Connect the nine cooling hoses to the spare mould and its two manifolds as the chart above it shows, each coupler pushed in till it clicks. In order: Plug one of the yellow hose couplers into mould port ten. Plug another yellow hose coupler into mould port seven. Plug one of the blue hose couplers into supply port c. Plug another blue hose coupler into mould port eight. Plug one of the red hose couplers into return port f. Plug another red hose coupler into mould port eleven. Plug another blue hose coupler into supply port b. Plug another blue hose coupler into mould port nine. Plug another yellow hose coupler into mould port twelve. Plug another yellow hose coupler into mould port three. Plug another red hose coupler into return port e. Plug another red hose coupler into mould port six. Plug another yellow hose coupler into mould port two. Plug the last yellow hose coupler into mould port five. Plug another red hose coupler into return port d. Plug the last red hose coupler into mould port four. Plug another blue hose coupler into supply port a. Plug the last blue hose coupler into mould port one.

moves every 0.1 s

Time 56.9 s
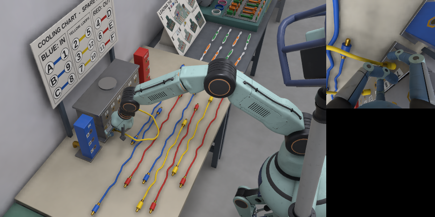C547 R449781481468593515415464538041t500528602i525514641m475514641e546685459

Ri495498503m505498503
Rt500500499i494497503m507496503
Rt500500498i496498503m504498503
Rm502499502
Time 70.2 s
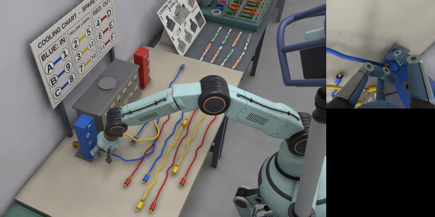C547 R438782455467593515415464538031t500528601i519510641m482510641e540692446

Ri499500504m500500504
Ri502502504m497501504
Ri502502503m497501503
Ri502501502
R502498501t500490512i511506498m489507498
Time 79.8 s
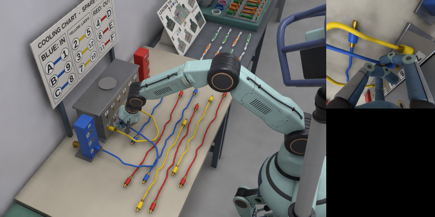C547 R456782491470593519421464550016t500528601i510500632m490501632e549682462

R497502505
R497501503
hold
hold
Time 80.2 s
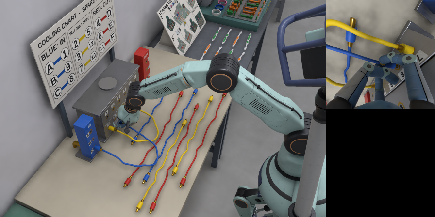C547 R455782492470593519421465550016t500528601i510500632m490500631e549683462

R498499501
R498498502
R497497503500499500500
R496496504500498500500
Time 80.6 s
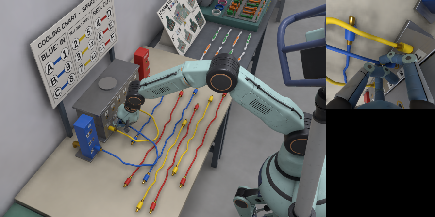C547 R455781492470594519420465549016t500528602i510499631m490499631e548683463

R496496503500497500500
R496498503500496500500
R495499504500496501500
R493500504
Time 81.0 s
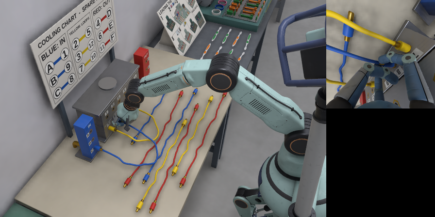C547 R453781493469593517418464544016t500528601i510497631m490498630e548683463

R492500504
R492500504
R491500504
R490499505
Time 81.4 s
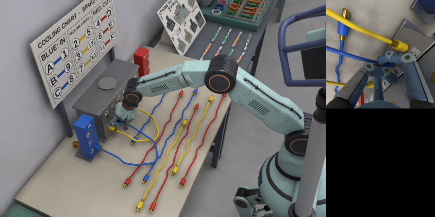C547 R451781494469593517418464544017t500528602i510495629m490495629e547685464

R490500505
R490500505
R500501500500500500500
Rt500500499
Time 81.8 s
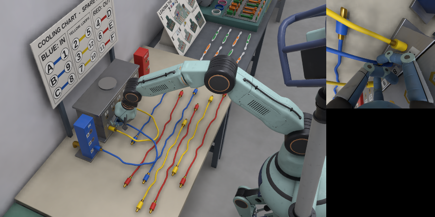C547 R451780494468593517418464544017t500528601i510495629m490496629e547685464

Rm514504494
Rt500500501i486504493
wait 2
R503501499
R507501497
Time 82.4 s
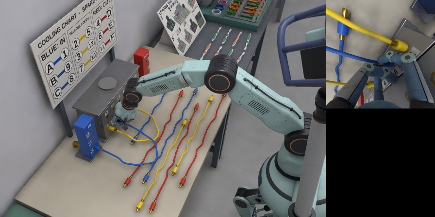C547 R452780494469593517418464544016t500528602i510497630m490498630e548684464

R506501498
hold
hold
hold
Rt500500499i511506502m489506502
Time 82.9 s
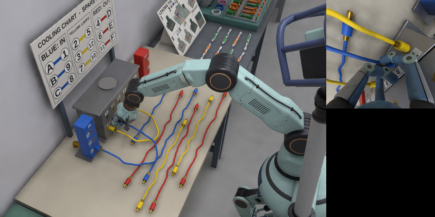C547 R453781493469593517418464544016t500529602i511500632m491501632e548683463

Ri516513510m484512510
Rt500500501i515515509m484513509
Rt500500501i510510507m490509507
Ri499502504m500501504
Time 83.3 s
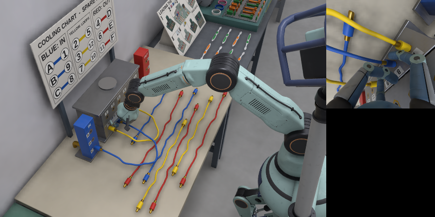C547 R454781493469593517418464544040t500529602i524514641m476513640e549683463

Ri491495503m503498504
Ri492493502
Ri495496503m503498502
Ri500500502m502499502
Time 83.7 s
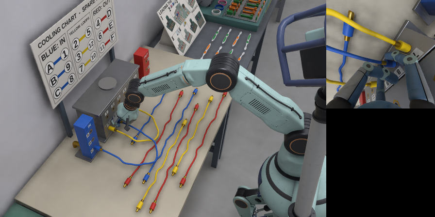C547 R454781493469593517418464544032t500529602i518509645m479512645e549683463

Ri502502502
hold
hold
R513486504500501500500t500477520i509506487m492505487
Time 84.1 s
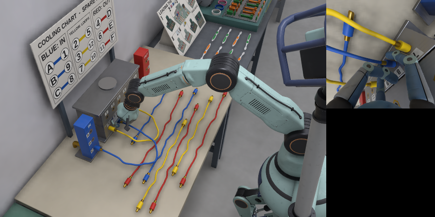C547 R454781493469593517418464544033t500529602i520511646m480511646e549683463

R528474510500505500500t500453530m493505486
R540473520500514500500i511508497m494504489
R546482528500524500500i514508509m504498496
R544490532500529499500m509495500
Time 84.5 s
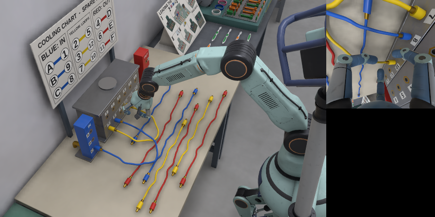C547 R469771502472593523429464560039t500484632i532519640m475515633e559671464

R541495532500530499500t500496500i504502506m494504511
R539498532500531499500t500509495i479488488m507496493
R538499532500531499500t500501500i490494487m506496497
R537501532500530499500i493497488m501499494
